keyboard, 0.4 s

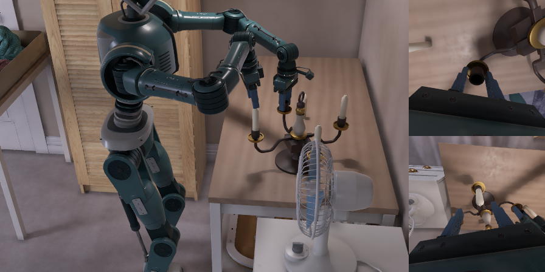R 133 829 1497, 17 99 2, -14 0 99, 64. L 268 964 1692, 0 100 0, -53 0 -85, 40. Base. Camera 1940, -2 54 84, 100 3 0

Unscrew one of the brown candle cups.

L> x8
